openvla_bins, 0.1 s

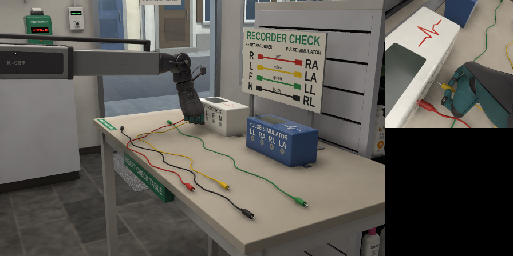R 15 -22 1559, 2 68 73, 40 67 -63, 0, tips 18 36 104, 19 58 104, 7 33 71, -8 29 65, -17 30 57. Base. Camera 1270, 0 -96 -27

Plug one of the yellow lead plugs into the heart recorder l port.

130 127 130 128 128 128 0 128 128 128 128 129 128 128 128 129 128 128 129 128 128 128 128 128 128
